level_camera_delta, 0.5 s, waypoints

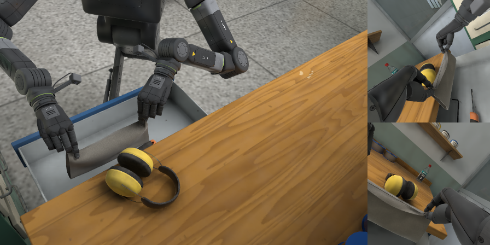R -224 679 451, 32 83 -46, 47 -56 -68, 0, tips 9 40 125, 17 50 125, 7 45 62, -10 43 56, -22 41 51. L -56 677 577, -14 92 -37, 32 39 86, 0, tips 15 -39 125, 18 -53 126, 7 -45 63, -10 -43 56, -22 -41 51. Camera 904, 7 76 65, 100 -9 0

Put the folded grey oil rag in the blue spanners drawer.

R475567474517514511500t507516495i502486494m500500500r499500500l501499501 L474567474516488495501t501484495i501515494m500500500r500500500l500500500
